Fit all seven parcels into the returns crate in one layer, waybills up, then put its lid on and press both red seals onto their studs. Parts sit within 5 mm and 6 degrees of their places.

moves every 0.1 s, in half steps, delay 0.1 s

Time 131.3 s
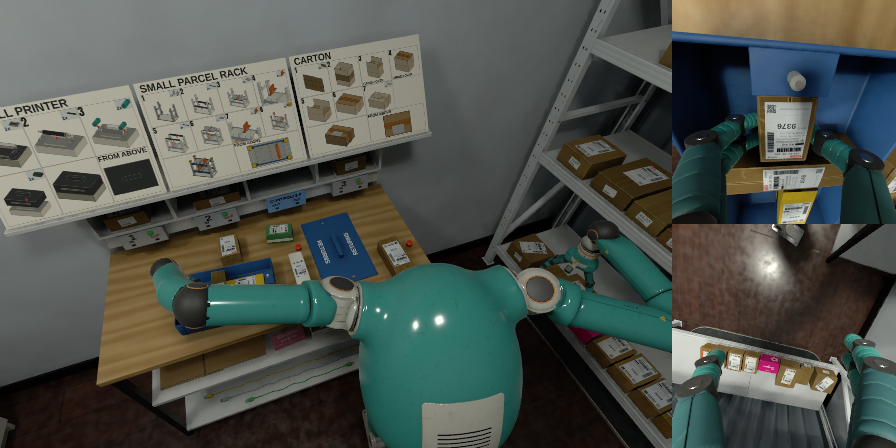C547 R676749410500600500442500582126t500425646i512574647m488574647e686694336 L378756405512598514476489597043t500530645i512470646m488470646e416664348

hold
L500500500
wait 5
Lt500481495i500517496m500517496
Lt500494499i500505499m500505499
Lt500501500i500499500m500499500
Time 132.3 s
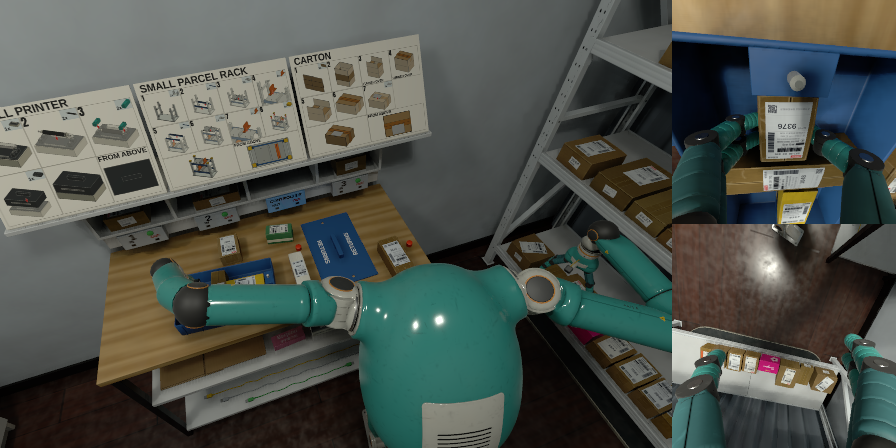C547 R676749410500600500442500582126t500425646i512574647m488574647e686694336 L378756405513598514476489597044t500530645i512470646m488470646e416664349

Lt500502500i500498500m500498500
Lt500503500i500497500m500497500
Lt500504500i500496500m500496500
Lt500506500i500494500m500494500
hold
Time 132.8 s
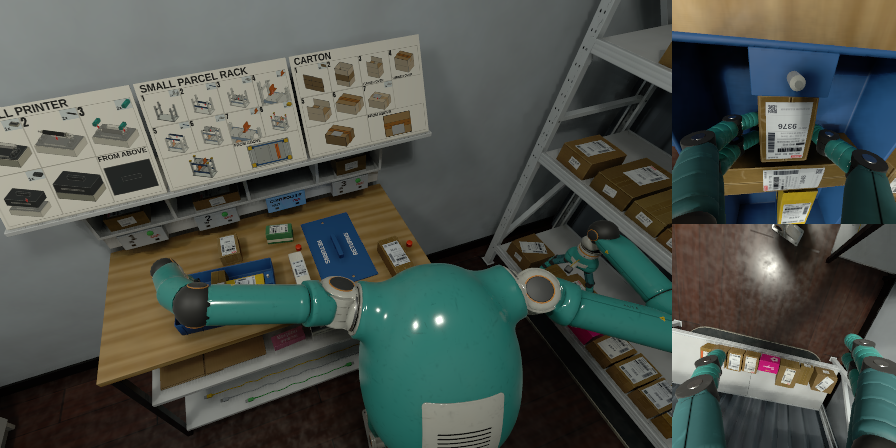C547 R676749410500600500442500582126t500425646i512574647m488574647e686694336 L378756405512598514476489597053t500535645i512466646m488466646e416664348

Li500497500
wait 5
L500498500
L500492500
L500486500
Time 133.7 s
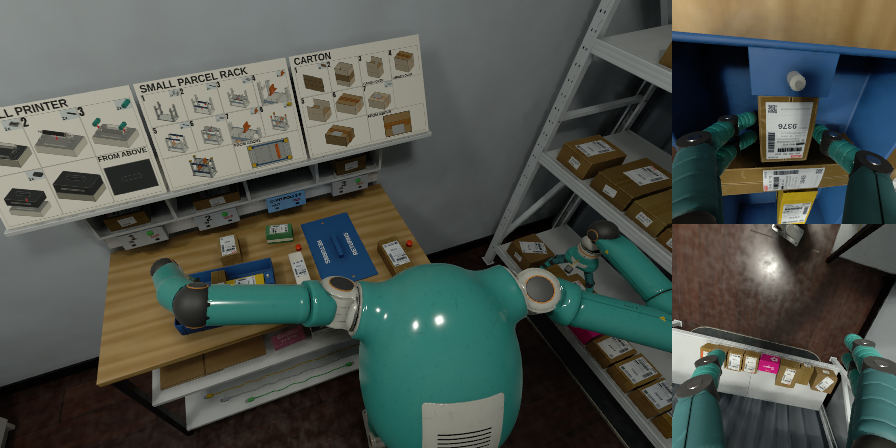C547 R676749410500600500442500582126t500425646i512574647m488574647e686694336 L378756405512598514476489597060t500539645i512462646m488462646e416664348

L500476500
L500468500
L500458498
L500450500
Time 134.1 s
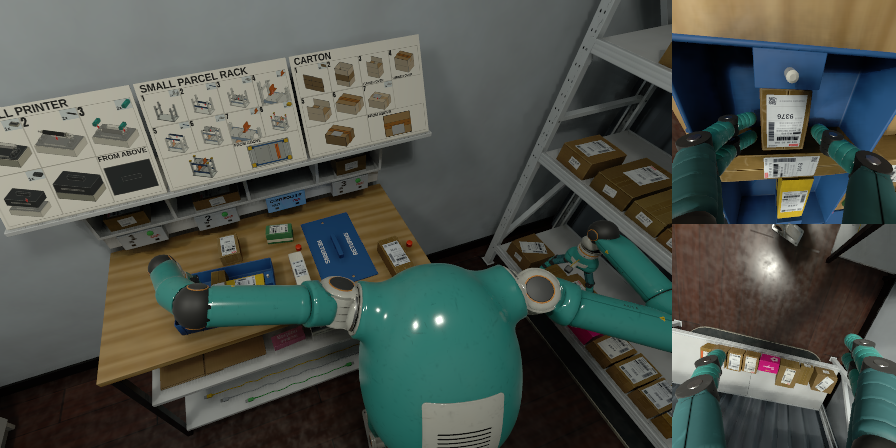C547 R676749410500600500442500582126t500425646i512574647m488574647e686694336 L378751405512598514476489597060t500539645i512462646m488462646e417663347

L500440500
L498440500
L500462500
hold
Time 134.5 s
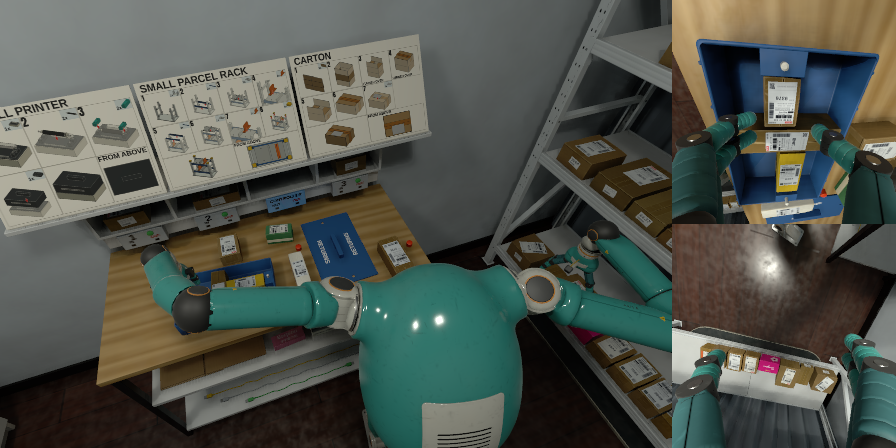C547 R676749410500600500442500582126t500425646i512574647m488574647e686694336 L378740405512598514476489597060t500539645i512462646m488462646e419660344

hold
hold
hold
L503498507500504502500t500505500i500495500m500495500
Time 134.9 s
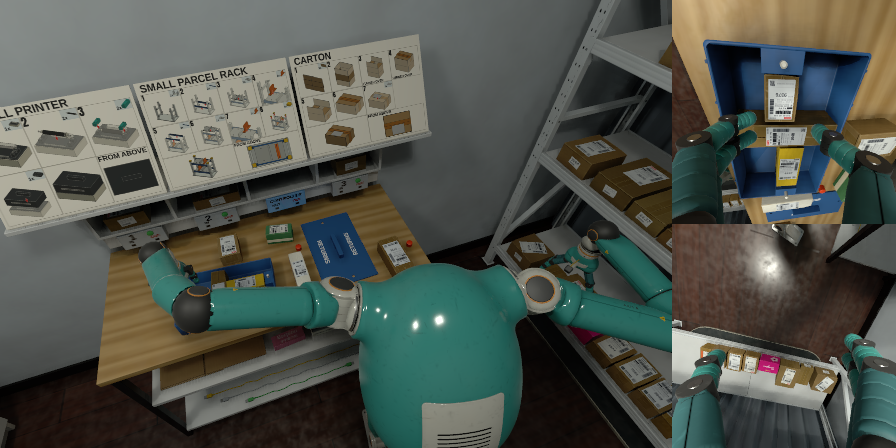C547 R676749410500600500442500582126t500425646i512574647m488574647e686694336 L378738405512598514476489597060t500539645i512462646m488462646e419660343

L506498511499510506500t500514500i500487500m500487500
L509496516498516510500t500514500i500486500m500486500
L512494521498520512500
L516494525499524516500e500502498
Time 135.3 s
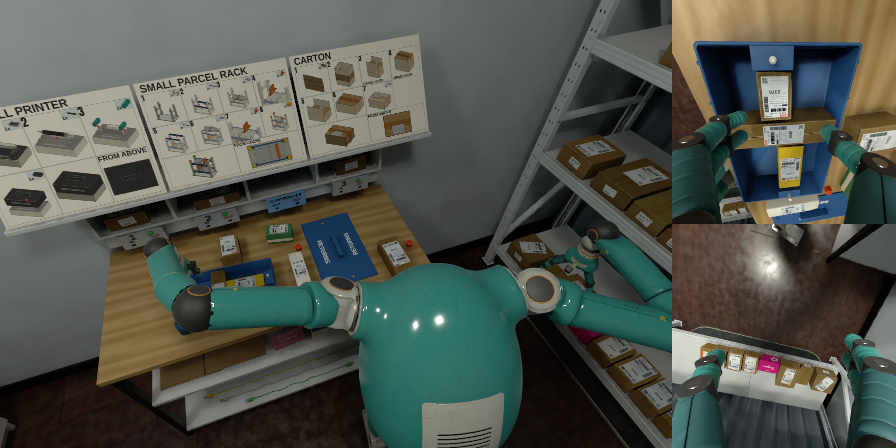C547 R676749410500600500442500582126t500425646i512574647m488574647e686694336 L379737407508599512485489598085t500552646i512450647m488450647e419659344

L516494532499528518500
L518492532498530520500
L520492532498532520500
L520492532498530520500
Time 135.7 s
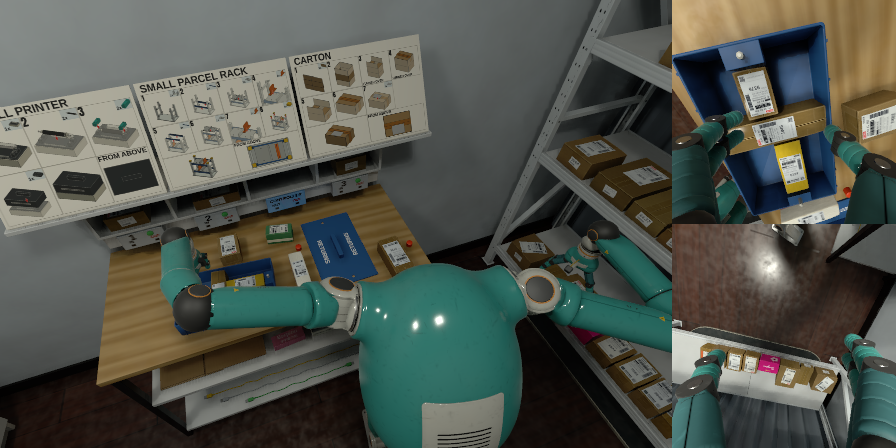C547 R676749410500600500442500582126t500425646i512574647m488574647e686694336 L383736414497599511508490599089t500554645i512447647m488447646e419659344

L518492532499530518500
L516496534501532516500
L514500535503532515500
L514504535506534513500
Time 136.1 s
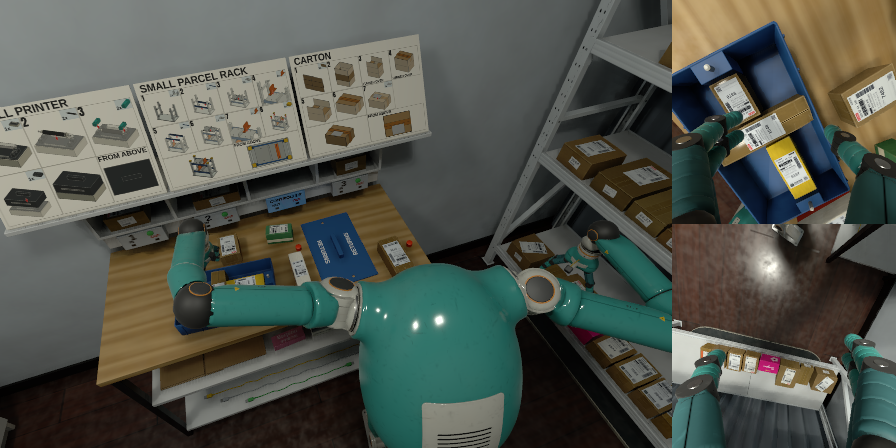C547 R676749410500600500442500582126t500425646i512574647m488574647e686694336 L387735421487598513532492594089t500554645i512447647m488447646e419658345

L511508537506534511500
L511508539506534509500
L509508540508534510500
L509508540508534510500
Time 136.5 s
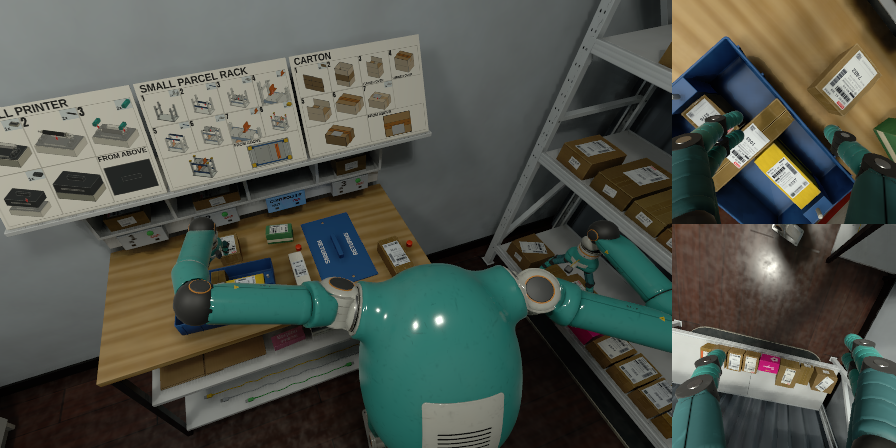C547 R676749410500600500442500582126t500425646i512574647m488574647e686694336 L389736429483596521555492583089t500554645i512447647m488447646e419659347

L511510541508534510500
L511508541508536510500
L509504538508534510500
L507506538508534510500
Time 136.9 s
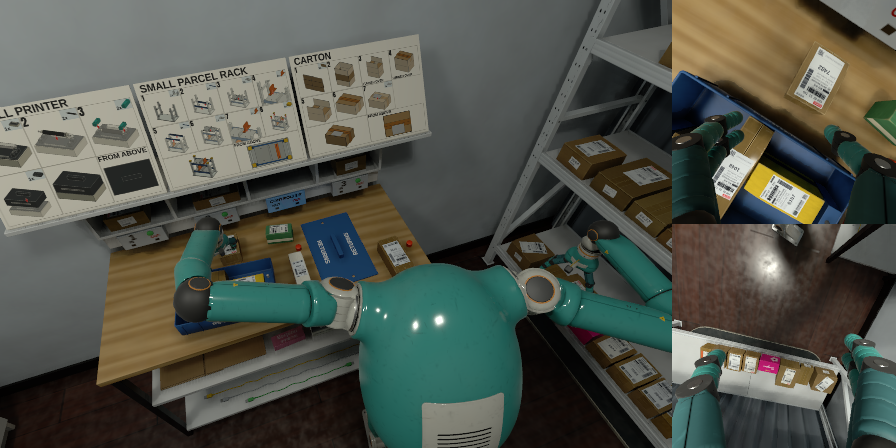C547 R676749410500600500442500582126t500425646i512574647m488574647e686694336 L391738438483593531575492565089t500554645i512447647m488447646e417661350

L507508540508534510500
L504512543506534509500
L502514545505530507500
L493520550504526503500
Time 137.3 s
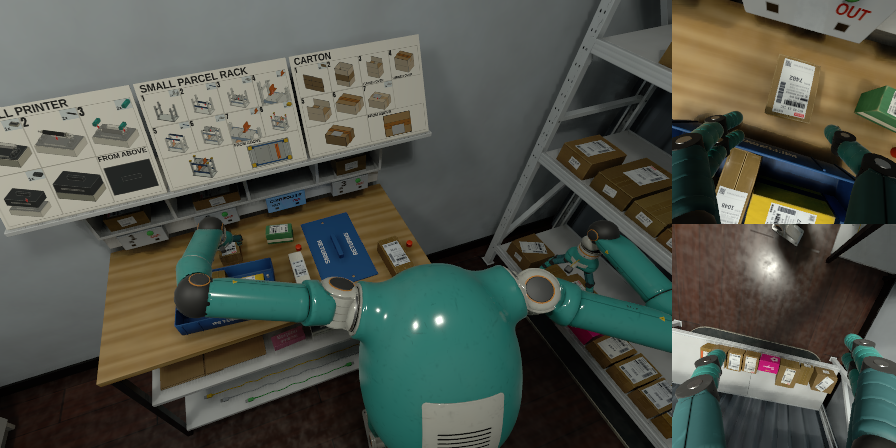C547 R676749410500600500442500582126t500425646i512574647m488574647e686694336 L393740447486591540590495544089t500554645i512447647m488447646e416663353

L484524552502522500500
L483524548502516500500
L484522540502512502500
L489518528500508502500
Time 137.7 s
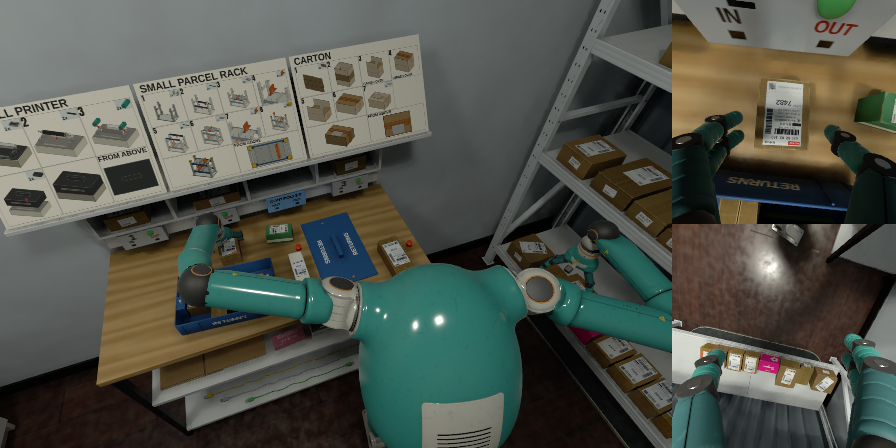C547 R676749410500600500442500582126t500425646i512574647m488574647e686694336 L390744457491590543595495530089t500554645i512447647m488447646e414667363

L494514521500504500500
L498508512
hold
hold
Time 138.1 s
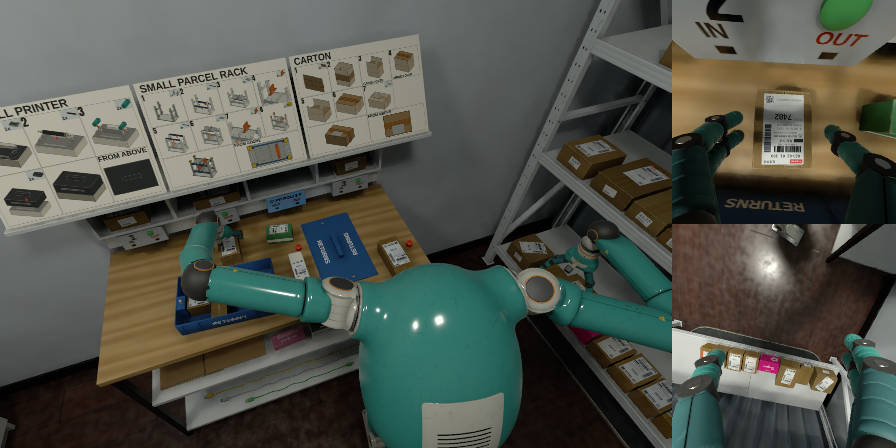C547 R676749410500600500442500582126t500425646i512574647m488574647e686694336 L389747461492590543596495528089t500554645i512447647m488447646e413670368

hold
L500504500
L500508500
L500512500
L500514500
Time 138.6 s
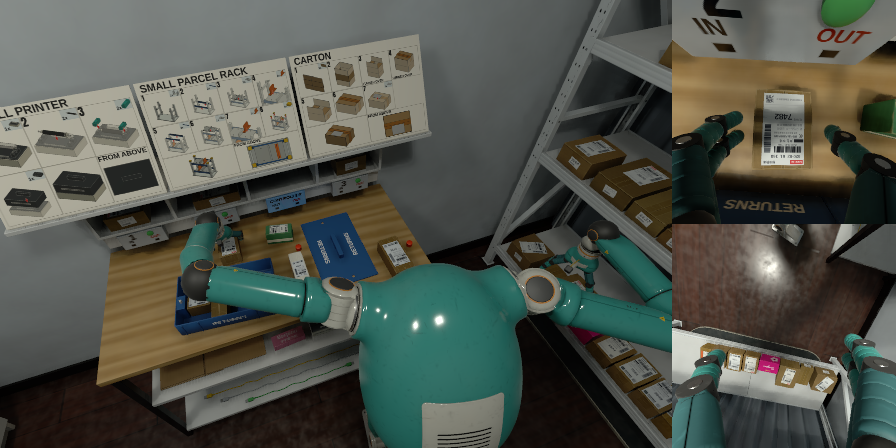C547 R676749410500600500442500582126t500425646i512574647m488574647e686694336 L389748461492590543596495528089t500554645i512447647m488447646e413670368

L500520502
L500522502500502500500
L500520502
L500514502
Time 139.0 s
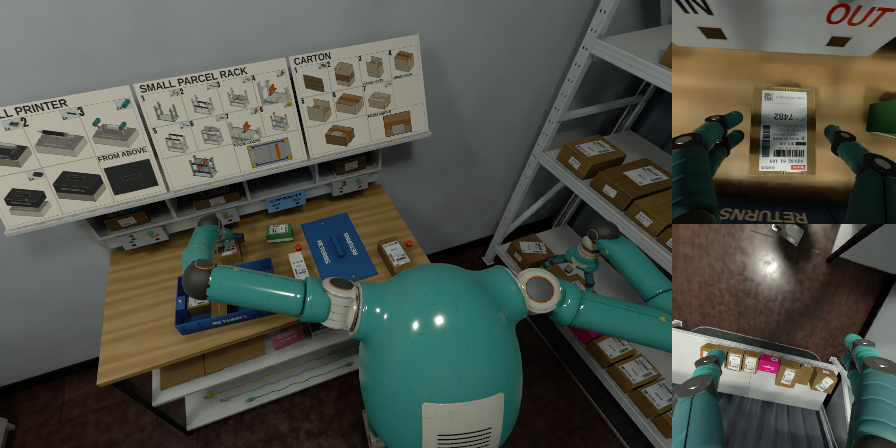C547 R676749410500600500442500582126t500425646i512574647m488574647e686694336 L389752461492590543596495527089t500554645i512447647m488447646e413672369

L502512502
L502508500
L500504500
hold
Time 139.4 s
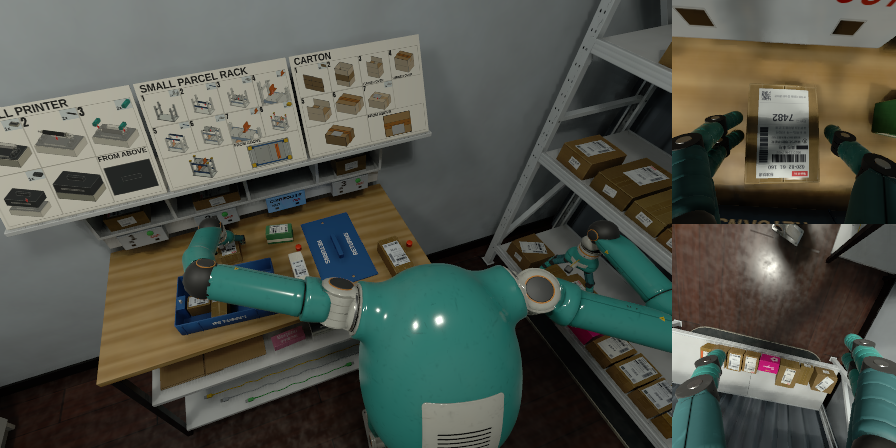C547 R676749410500600500442500582126t500425646i512574647m488574647e686694336 L389754462493590543596495527089t500554645i512447647m488447646e413672371

L500500500
hold
Lt500493500i500504500m500505500
Lt500492500i500505500
Li500505500m500505500
Lt500499500i500505500m500505500
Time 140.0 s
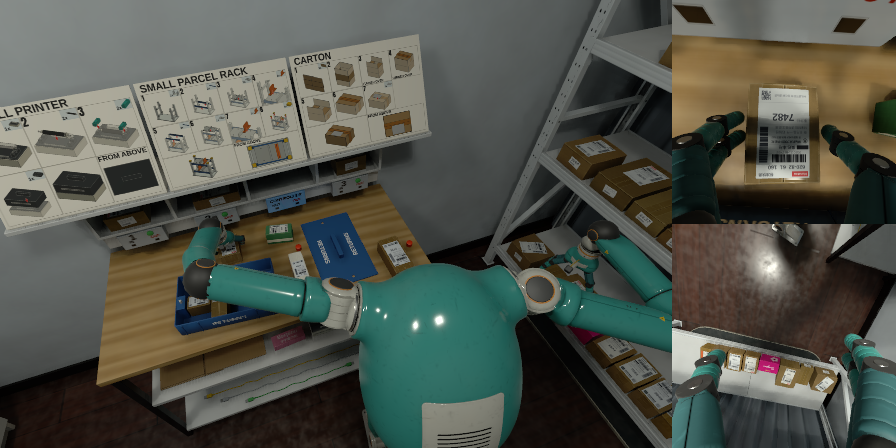C547 R676749410500600500442500582126t500425646i512574647m488574647e686694336 L389755462492590543596495527081t500549645i512450646m488450646e413672371

Li500505500m500505500
Lt500499500i500505500m500505500
Lt500498500i500505500m500505500
Lt500497500i500505500m500505500
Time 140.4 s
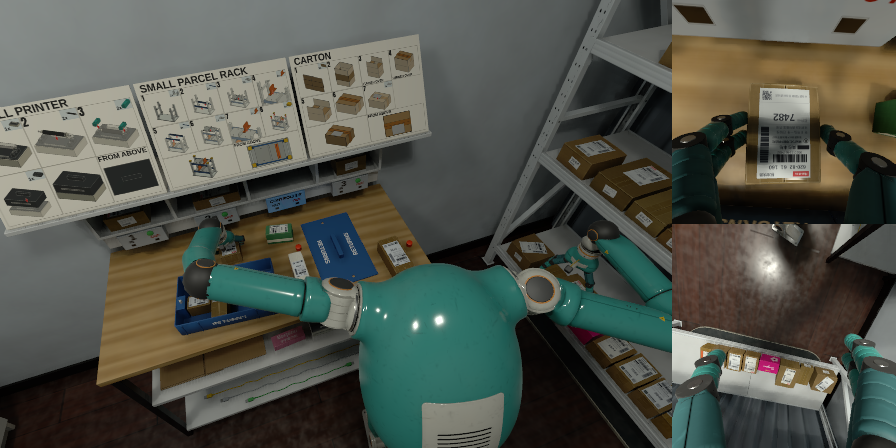C547 R676749410500600500442500582126t500425646i512574647m488574647e686694336 L389754462492590543596495527075t500547645i512455646m488455646e412672370

Lt500497500i500503500m500503500
Lt500485499i500511499m500511499
Lt500473496i500519498m500519498
Lt500470495i500522497m500522497
Lt500469493i500525496m500525496
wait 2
L500494500
L500488500
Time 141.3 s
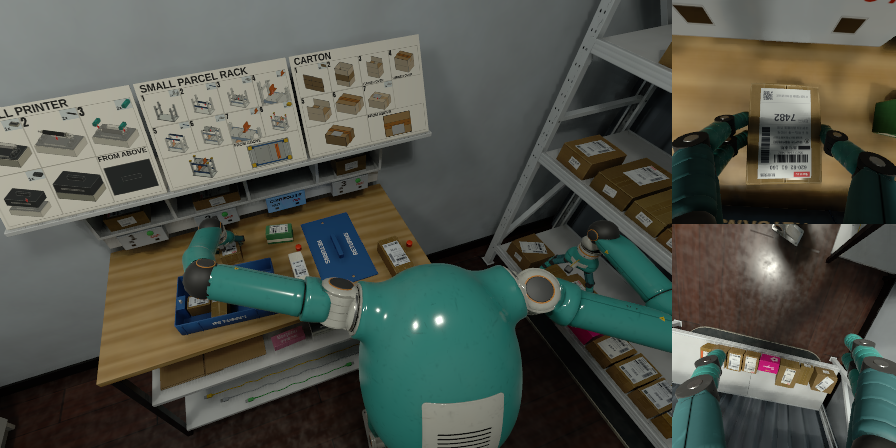C547 R676749410500600500442500582126t500425646i512574647m488574647e686694336 L389755462492590543596495527069t500544645i512458646m488458646e413672371

L500478500
L500470498
L501460494
L499454492
